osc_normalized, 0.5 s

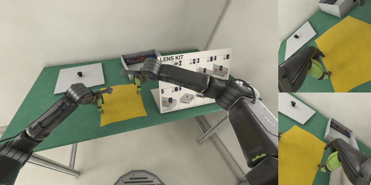R 545 -1 99, -1 12 -99, 98 19 1, 40, tips 15 9 124, 16 83 125, 6 44 74, -10 40 66, -21 39 60. L 470 192 25, -9 -10 -99, -98 -18 11, 40, tips 15 -10 124, 13 -86 125, 6 -44 74, -10 -40 66, -21 -39 60. Base. Camera 103 -1 530, 68 -2 -73, -3 -100 0

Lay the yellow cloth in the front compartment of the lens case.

[-0.007, -0.002, -0.365, 0.005, -0.057, 0.042, 0.17, 0.000, -0.022, 0.000, 0.000, 0.036, 0.000, 0.000, -0.003, 0.008, 0.000, -0.002, 0.006, 0.000, 0.000, 0.000, 0.151, 0.003, -0.003, 0.039, -0.226, 0.075, 0.18, 0.000, 0.000, 0.000, 0.013, 0.009, 0.000, 0.000, 0.000, 0.000, 0.000, 0.000, 0.000, 0.000, 0.000, 0.000, 0.000, 0.000, 0.000]
